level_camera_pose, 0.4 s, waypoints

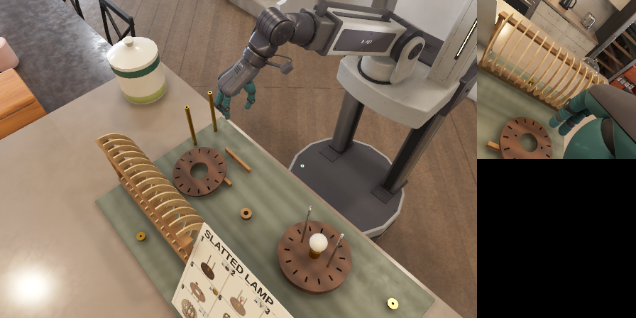R -37 687 651, -4 100 -2, -88 -4 -48, 49, tips 15 15 122, 24 79 123, 6 79 123, -9 31 78, -18 32 70. Base. Camera 1889, -4 81 58, 100 5 0
R491672413496600498412496452049t500500500i500500500m500500500r500500500l500500500 B500500500

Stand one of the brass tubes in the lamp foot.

R480673431496600498415495447048i500497500m500497500r500500499l500500501
